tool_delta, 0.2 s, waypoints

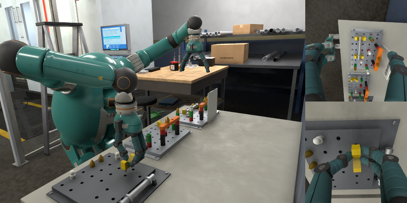R -82 338 579, -1 100 -1, 84 0 -55, 12, tips 0 -14 145, 12 14 146, -12 15 146. L 217 164 1176, 0 100 0, 82 0 -58, 126, tips 0 75 145, 12 -74 147, -12 -74 147. Base. Camera 390, -1 27 96, 100 4 0

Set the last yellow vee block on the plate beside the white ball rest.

R514495481500500485488t500509496i500493498m500494498 L500500500 B500500500
